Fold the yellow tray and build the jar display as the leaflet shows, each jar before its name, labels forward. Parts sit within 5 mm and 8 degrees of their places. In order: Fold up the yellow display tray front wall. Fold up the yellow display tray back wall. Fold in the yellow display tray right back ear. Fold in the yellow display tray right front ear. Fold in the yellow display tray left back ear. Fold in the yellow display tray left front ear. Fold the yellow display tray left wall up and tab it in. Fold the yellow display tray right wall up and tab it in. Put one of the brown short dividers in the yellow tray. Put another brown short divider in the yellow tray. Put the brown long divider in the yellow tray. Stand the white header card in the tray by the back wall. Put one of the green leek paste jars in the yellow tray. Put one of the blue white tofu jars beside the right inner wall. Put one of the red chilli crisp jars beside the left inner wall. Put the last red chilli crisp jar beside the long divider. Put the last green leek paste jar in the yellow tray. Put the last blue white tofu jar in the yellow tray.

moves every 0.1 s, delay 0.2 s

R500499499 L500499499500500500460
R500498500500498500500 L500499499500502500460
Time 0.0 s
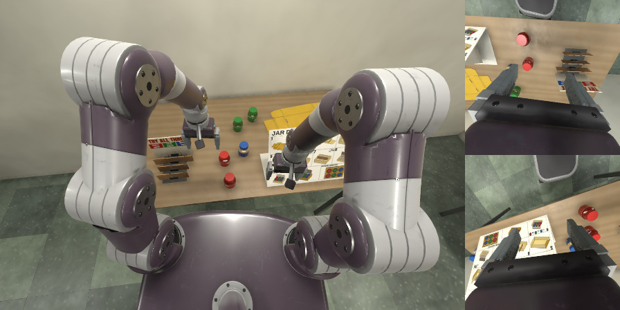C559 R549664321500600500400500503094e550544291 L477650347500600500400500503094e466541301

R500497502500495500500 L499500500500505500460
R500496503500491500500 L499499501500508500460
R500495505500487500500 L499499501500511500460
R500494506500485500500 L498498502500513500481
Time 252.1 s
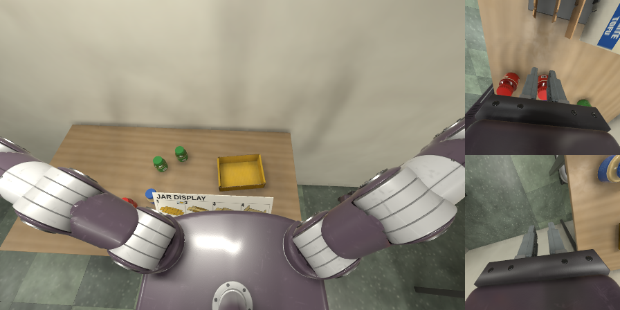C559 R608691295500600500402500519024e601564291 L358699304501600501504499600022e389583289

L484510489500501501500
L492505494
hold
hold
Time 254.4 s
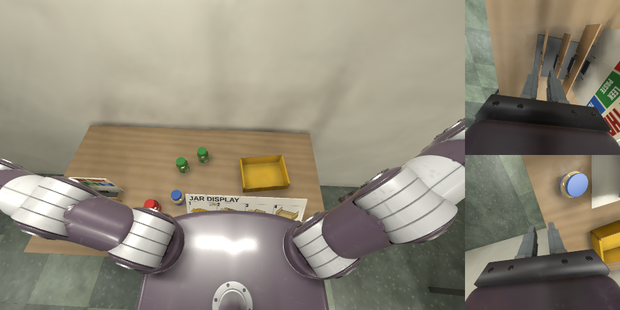C559 R609691295500600500402500519024e602565291 L349704298500600501505499600022e386588286

hold
hold
hold
hold
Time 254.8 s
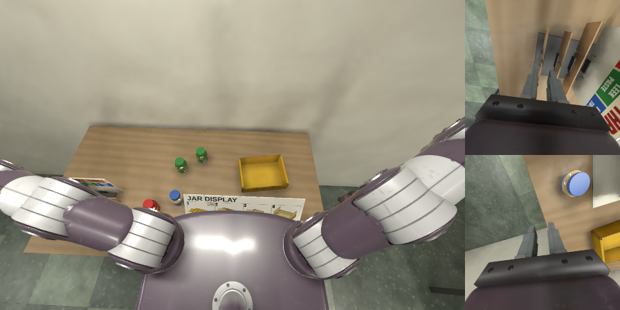C559 R608690295500600500402500519024e602564290 L349705298500600501505499600022e386589286

hold
hold
L498504499
L497508498
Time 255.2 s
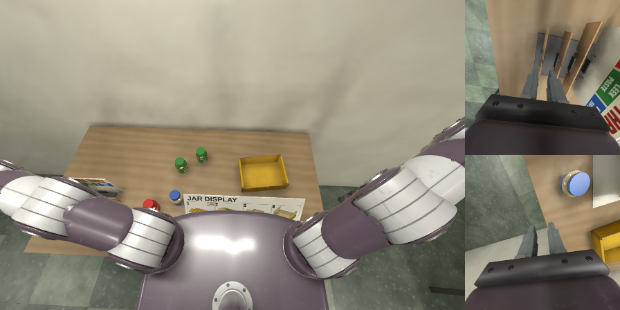C559 R608691295500600500402500519024e601564290 L348704298500600501505499600022e385589286

L497512497
L496513498
L498514499
L499515499
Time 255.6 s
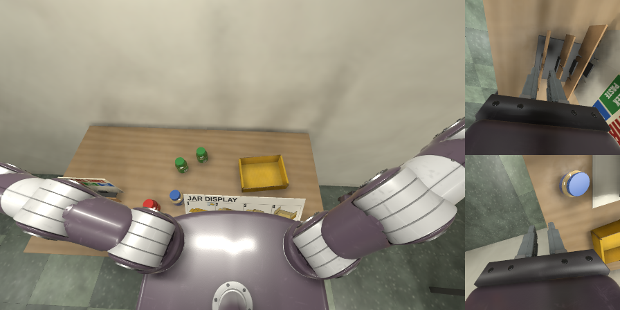C559 R608691295500600500402500519024e601564290 L347709298500600501505499600022e384594286

L500515500
L500513501
L501510500
L501506500
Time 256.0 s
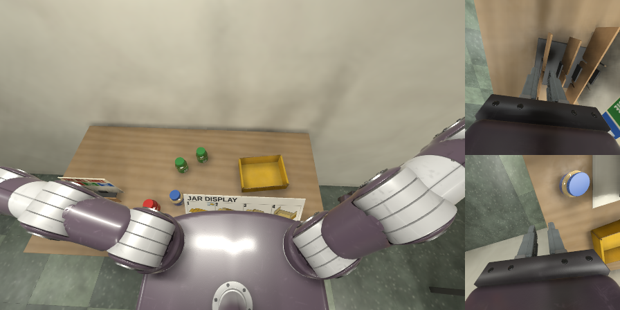C559 R608691295500600500402500519024e601564290 L347716298500600501505499600022e383601286

hold
hold
L500499499
hold
hold
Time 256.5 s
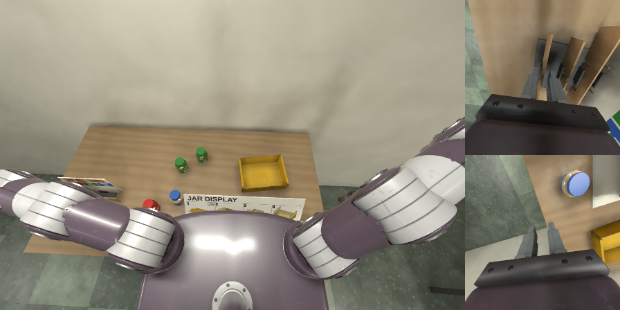C559 R608691295500600500402500519024e601564290 L347718298500600501505499600022e383602286

hold
L501499500499500500496
hold
L500499500500499500496
hold
L501499499500500500496
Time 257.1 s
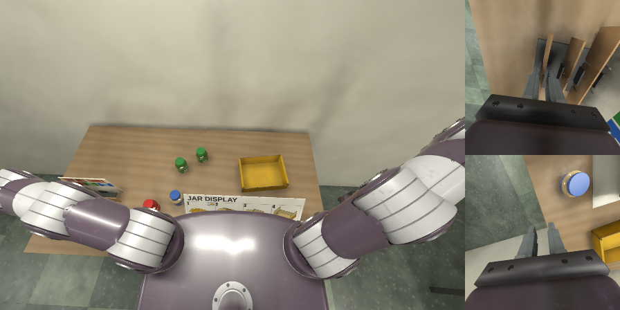C559 R608691295500600500402500519024e601564290 L347718298500600500505500600014e383602286

hold
L501499500500500500497
L500499500
L500499500500500500497
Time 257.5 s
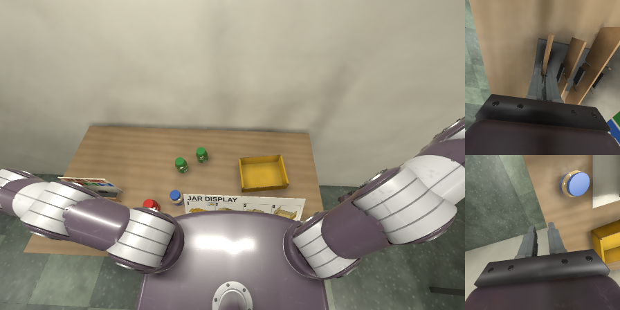C559 R608691295500600500402500519024e601564290 L347718298500600500505500600003e383602286

hold
hold
L501499499500500501505
hold
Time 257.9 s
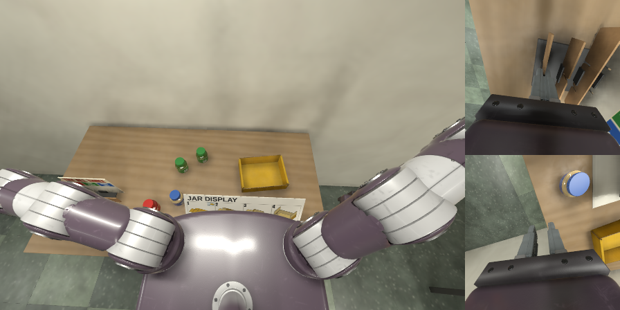C559 R608691295500600500402500519024e601564290 L347718298500600500505500600002e383602286

hold
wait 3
L500496500
L500492500
L500488500
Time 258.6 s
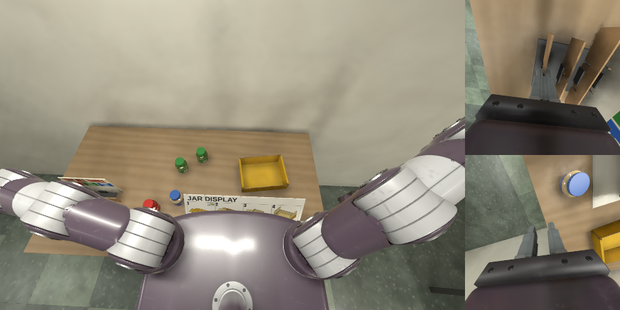C559 R608691295500600500402500519024e601564290 L347718298500600500505500600002e383602286

L500484499
L500481499
L501479499
L503477500
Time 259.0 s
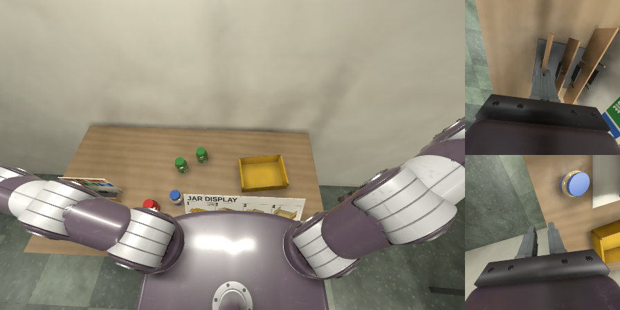C559 R608691295500600500402500519024e601564290 L346712298499600500505500600002e384596286

L507474500
L516468501500497499500
L526464502500494499500
L535472502500490499500
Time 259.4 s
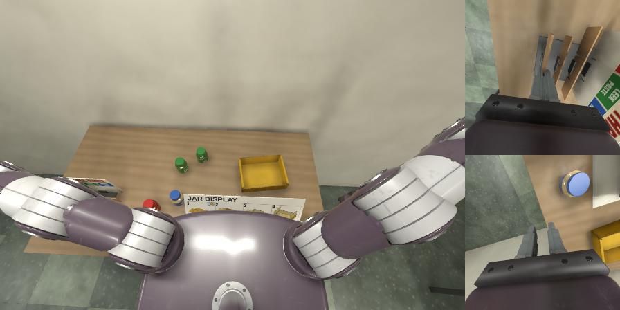C559 R608691295500600500402500519024e601564290 L349702298499600500504500600002e387585286

L539482503500486499500
L542489505500484499500
L545492507500484499500
L549494510500484499500
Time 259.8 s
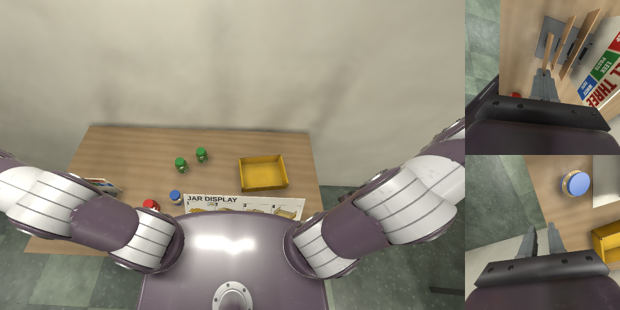C559 R608691295500600500402500519024e601564290 L363691299499600500487500599002e395571288

L551495513500484499500
L549496516500484499500
L545497518501484499500
L541500523501485499500
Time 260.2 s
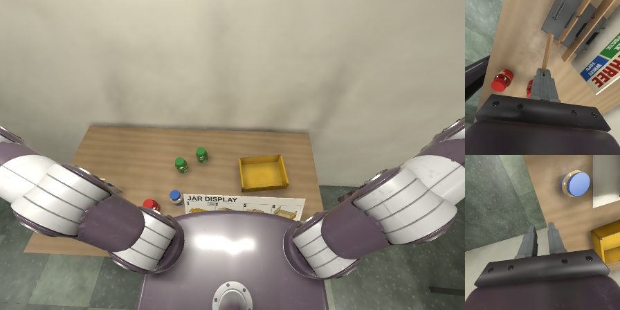C559 R608691295500600500402500519024e601564290 L383689304499600500464500593002e405565294

L540502528500486499500
L537501531500486499500
L535499533501486499500
L535499533501486500500
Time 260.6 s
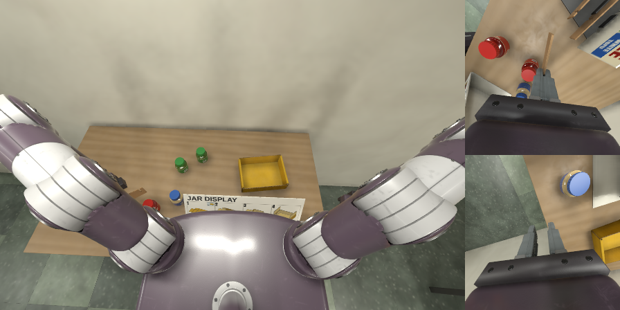C559 R608691295500600500402500519024e601564290 L401689314499600500445500584002e415564305

L536500533500486500500
L538500532500486499500
L538500530501486499500
L540500528501486499500
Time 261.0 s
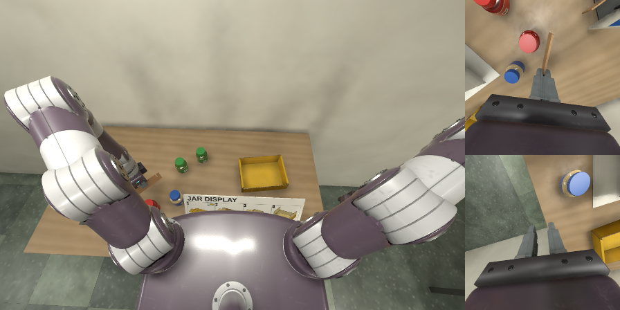C559 R608691295500600500402500519024e601564290 L416689328499600499429500570002e427564315

L542500525501487499500
L543500523501488499500
L543500522501488499500
L544501520500487499500
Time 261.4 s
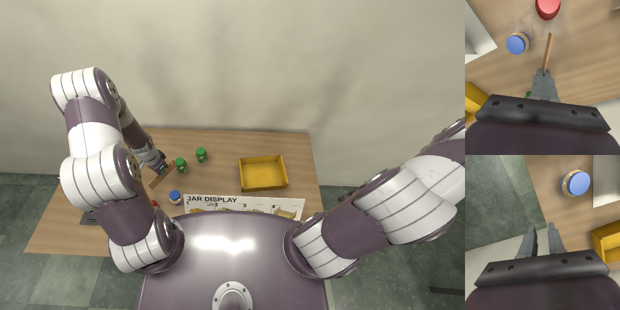C559 R608691295500600500402500519024e600564290 L433689340499600500417499555002e441565321

L545501518500487499500
L545501517501488499500
L545501516501488499500
L545502512500487499500
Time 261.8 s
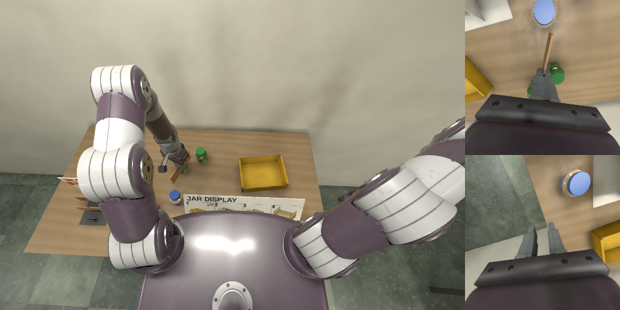C559 R608691295500600500402500519024e600564290 L452689348499600499408499539002e455566325

L545503508500487499500
L545501506501489499500
L545500504501490499500
L546501503500491499500
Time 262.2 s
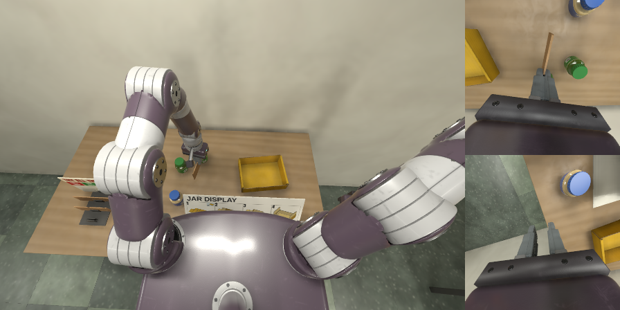C560 R608691295500600500402500519024e600564290 L471690353498600499402499521002e469569326

L546503503500491498500
L545504501500491499500
L546504499501491499500
L548505499501491499500
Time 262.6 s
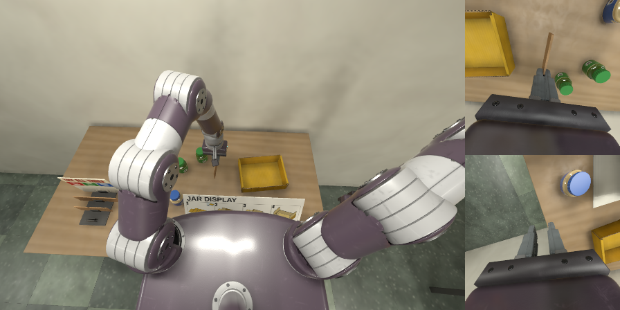C559 R608691295500600500402500519024e600564290 L490691354499600500400499508002e481572325

L547507498500492499500
L547509494500493499500
L545510491500494499500
L542511491
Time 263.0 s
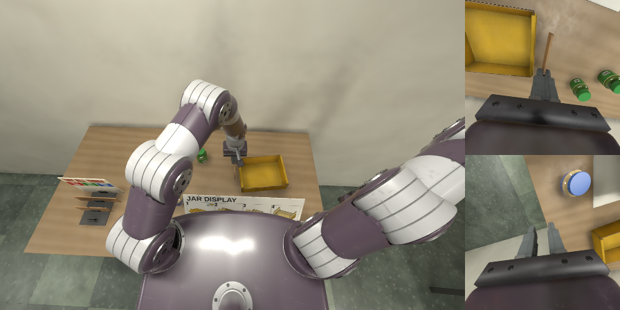C559 R608691295500600500402500519024e600564290 L510694354498600500400498496002e494578322

L536512493
L527510494
L518508496
L509504497
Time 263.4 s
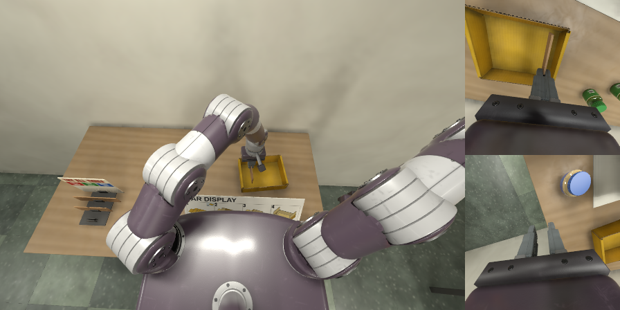C559 R608691295500600500402500519024e600564290 L527699350498600500400498492002e503585319

L503501499
hold
hold
hold
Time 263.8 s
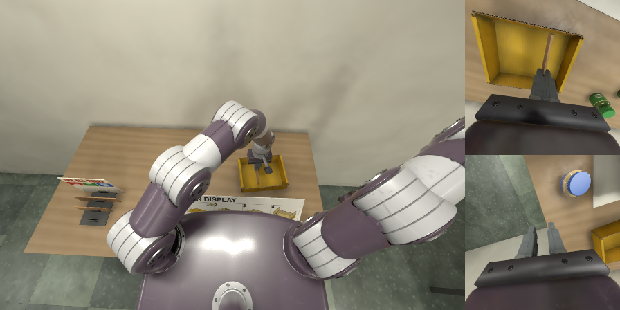C559 R608691295500600500402500519024e600564290 L531701350499600500400499492002e504586319

hold
L498499499
L497499498
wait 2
L499499499
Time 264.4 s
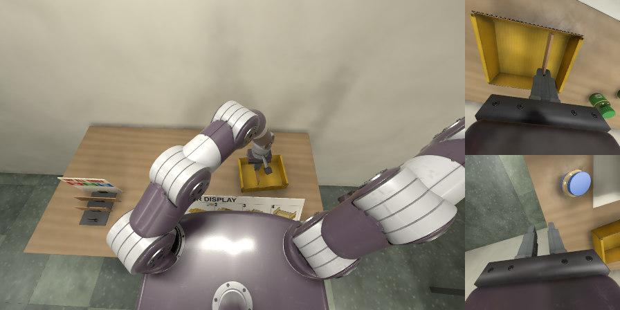C559 R608691295500600500402500519024e600564290 L530700349499600500400499492002e504586319

hold
L500501499
L500504500
L501509501
L501513501
L501515500
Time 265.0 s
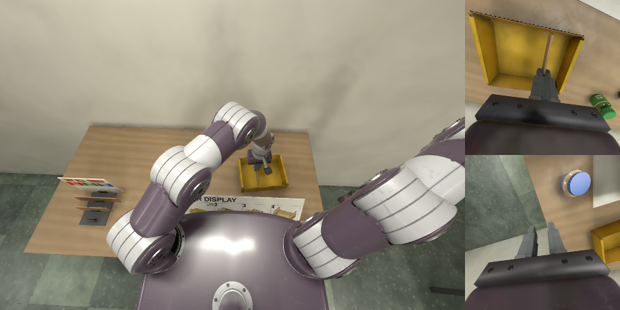C559 R608691295500600500402500519024e600564290 L531703350499600499400499492002e505588320

L501515499501500499500
L500516498
L500516499
L499515499
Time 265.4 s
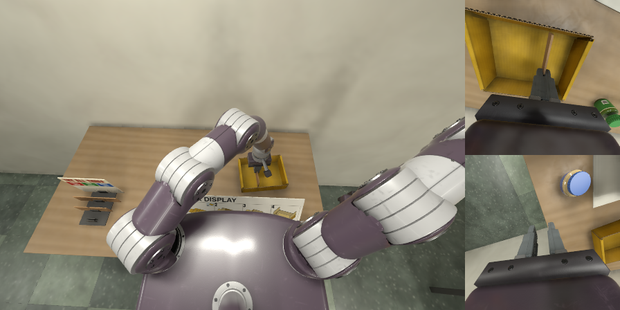C559 R608691295500600500402500519024e600564290 L531710350499600500400499492002e506595320

L499514499
L498512500
L499508500
L499504499
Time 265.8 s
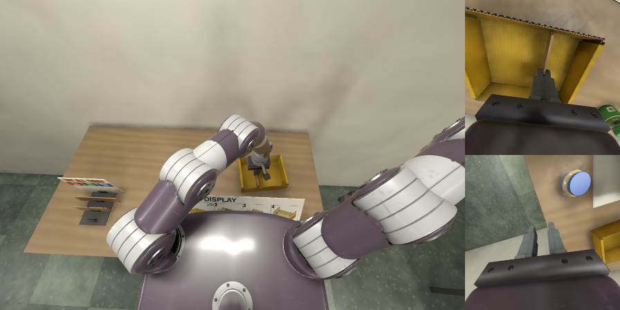C559 R608691295500600500402500519024e600564290 L531716350499600500400499492002e506601321

hold
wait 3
L498500500
L498501499
L498502499
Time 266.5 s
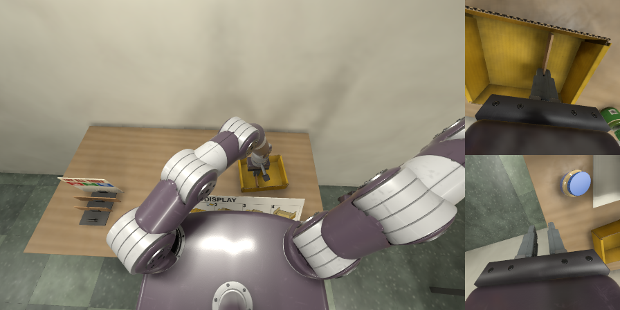C559 R608691295500600500402500519024e600564290 L531718350500600500400500492002e506602321

hold
L499501499
hold
L499501499
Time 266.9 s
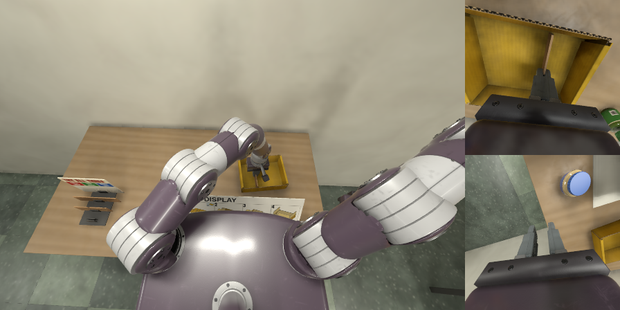C559 R608691295500600500402500519024e600564290 L531719350500600500400500492002e506602321

L499499499
hold
hold
hold
hold
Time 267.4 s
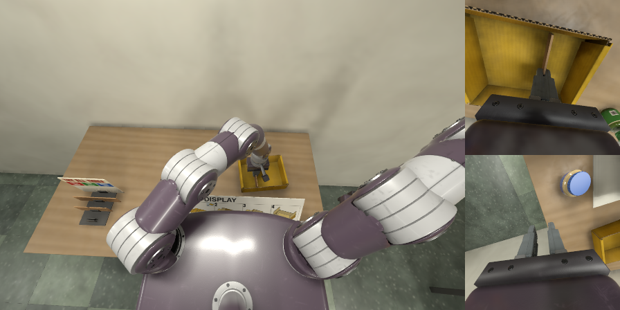C559 R608691295500600500402500519024e600564290 L531719350500600500400500492002e506602321

hold
L499500499
hold
hold
L499500499500500500520
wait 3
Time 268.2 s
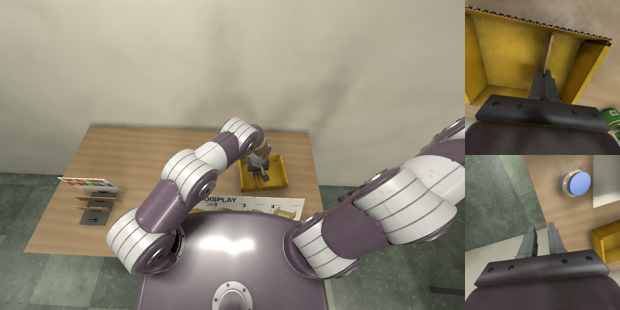C559 R608691295500600500402500519024e600564290 L531719350499600500400499492022e506603321

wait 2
L499495499
L498491499
L498486499
L499482499
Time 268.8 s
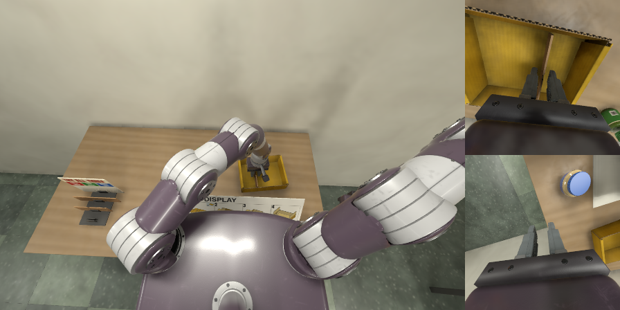C559 R608691295500600500402500519024e600564290 L531718350500600500400500492022e506601321

L499478498
L497474498
L490466499
L481462500
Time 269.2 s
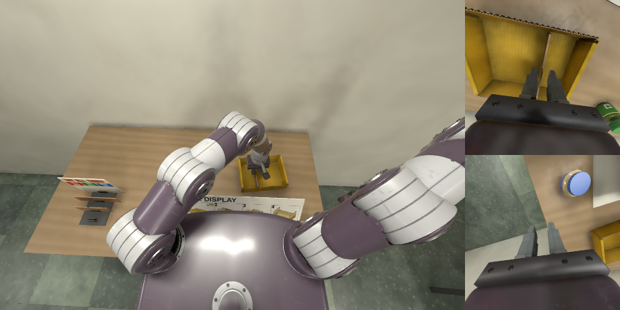C559 R608691295500600500402500519024e600564290 L531710350500600500400500492022e505592320

L471472500500502500500
L464486499500505500500
L457494499499507501500
L452496500499507501500
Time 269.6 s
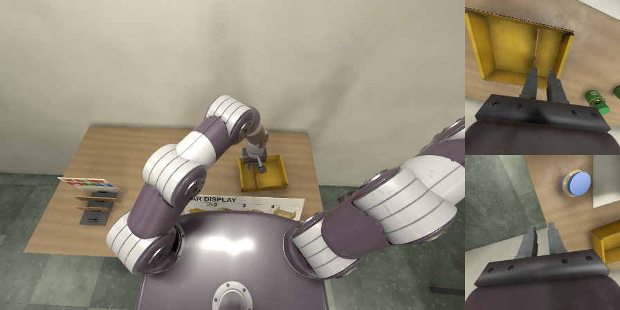C559 R607691295500600500402500519024e600564290 L522697350500600501400500494022e498579320

L448496502500507500500
L447495503500507500500
L446497504500507501500
L446499503500507501500
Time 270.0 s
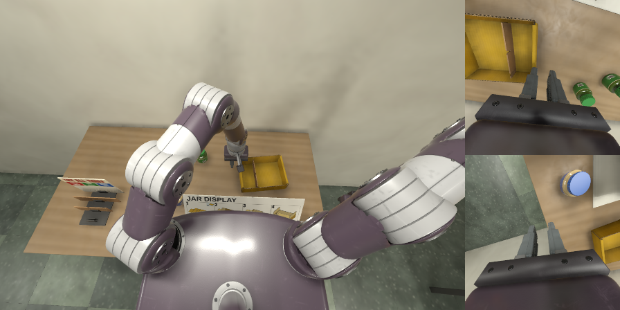C560 R608691295500600500402500519024e600564290 L501695351501600500400501505022e485574324

L446500502500507501500
L447500499500508501500
L449499497500510501500
L451499494500511501500
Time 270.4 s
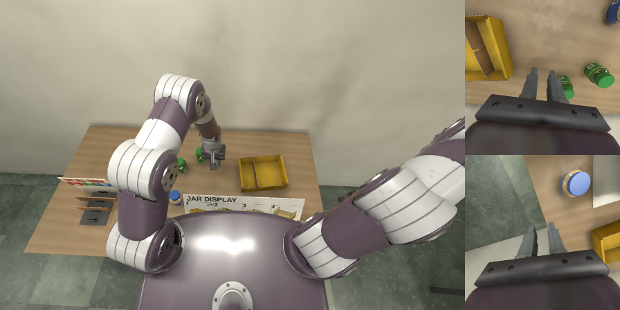C559 R608691295500600500402500519024e600564290 L479695352501600500401501515022e470572327

L452499489500512501500
L452498485500513501500
L451498481500514501500
L451499479500514501500
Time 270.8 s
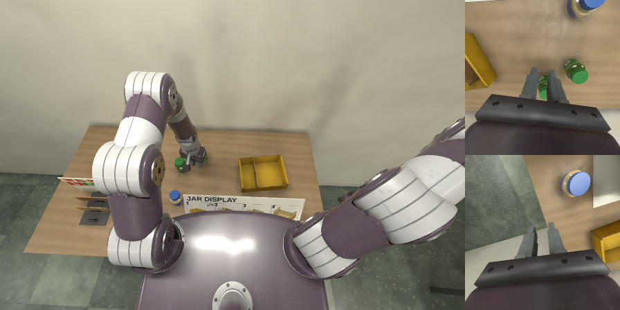C560 R608691295500600500402500519024e601564290 L459694349501600500405500532022e456570327

L453500477500513501500
L455502476500513501500
L456501474500514501500
L456500473500514501500
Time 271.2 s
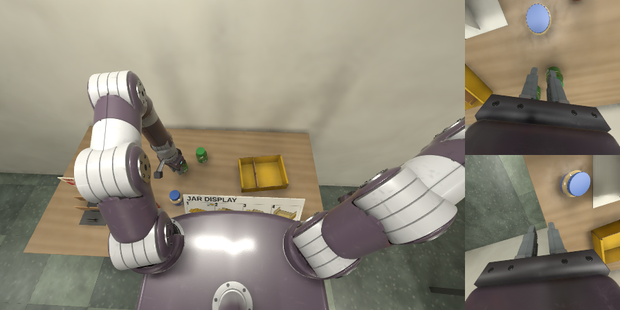C559 R608691295500600500402500519024e601564290 L439694340500600500414500550022e440569323

L458499473500515500500
L461499474500516500500
L462499472500516500500e471500478
L462500470500516501500
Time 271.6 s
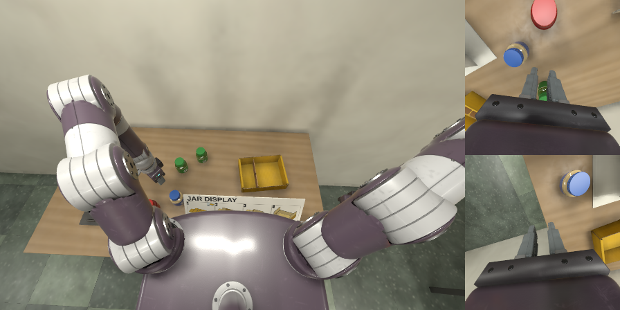C559 R608691295500600500402500519024e601564290 L421694330500600501427500568022e426568316

L464502470500517501500
L465503471500517501500
L463503473500517500500
L461502476500517500500
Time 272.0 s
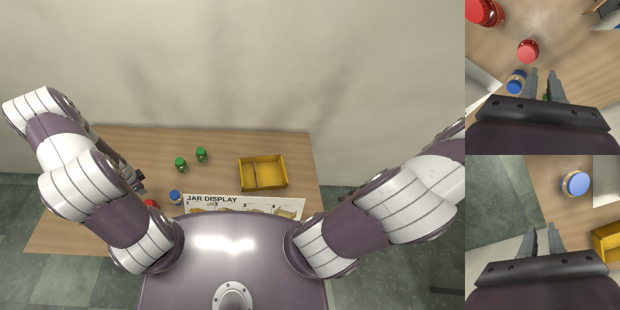C559 R608690295500600500402500519024e601564290 L406694318500600501446499584022e413568307

L458501480500516501500
L457502483500516501500
L454502487500515501500
L451503491499514501500
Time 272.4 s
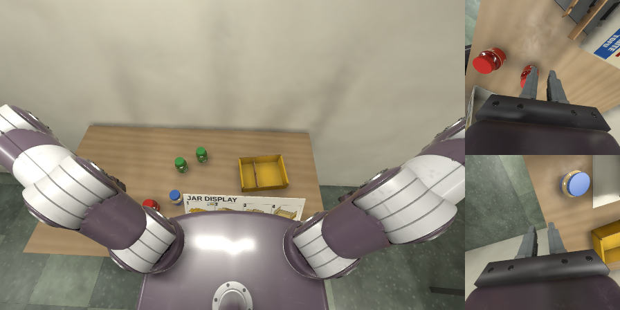C559 R608690295500600500402500519024e601564290 L389695309501600501468499595022e403571297

L449505495499514501500
L449507498500514501500
L452509501500513501500
L456512503500511501500
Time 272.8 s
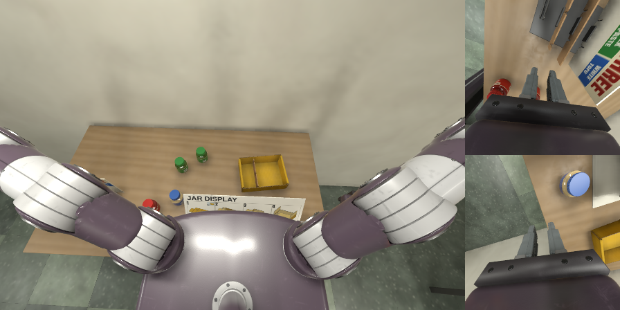C559 R608690295500600500402500519024e601564290 L369697306501600501489499599022e394578292

L458521504500508501500
L463529504500505501500
L477529502
L492524499
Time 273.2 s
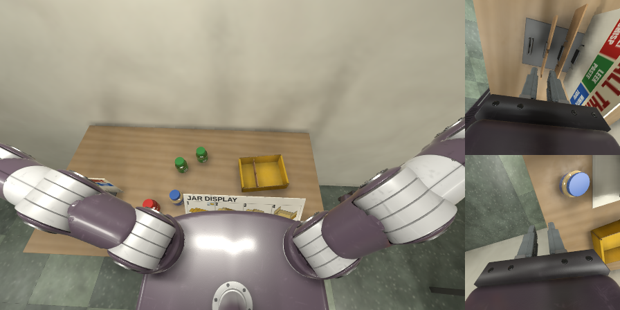C559 R608690295500600500402500519024e601564290 L350704308501600500503500600022e387593292

L499519498
L501515499
L501511500
L500508501
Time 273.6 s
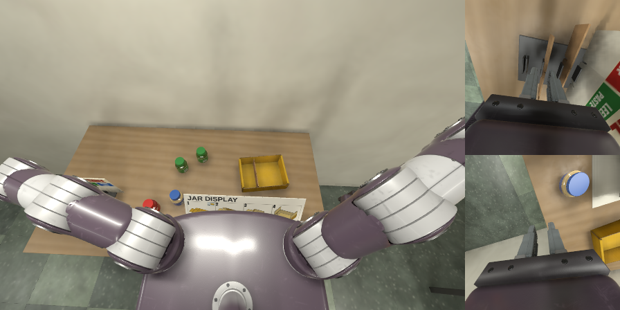C559 R608690295500600500402500519024e601564290 L346714308501600500504500600022e385602292

hold
hold
hold
L501499499
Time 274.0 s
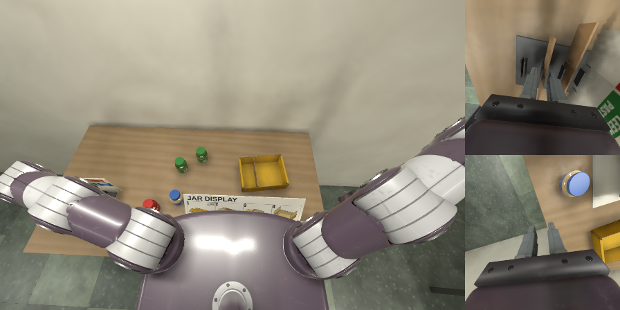C559 R608690295500600500402500519024e601564290 L346717308500600500504500600022e385604292

hold
hold
L501499500
L502499500
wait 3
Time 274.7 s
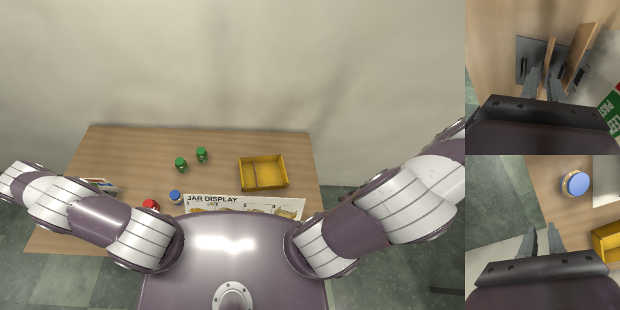C559 R608690295500600500402500519024e601564290 L347717308500600501504499600022e385604292

L501499500500500500496
L502499501
L502499501500500500496
hold
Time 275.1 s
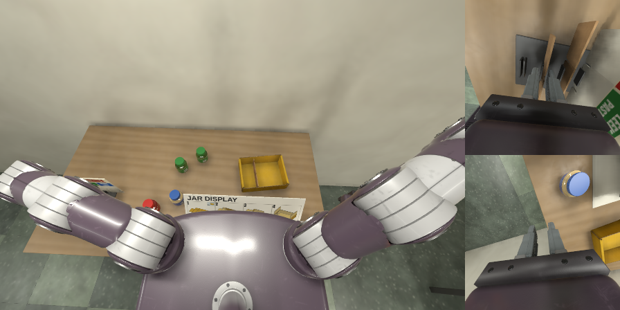C559 R608690295500600500402500519024e601564290 L347717309500600500504499600018e385604292

L500499500500500500496
hold
L501500499500500500497
hold
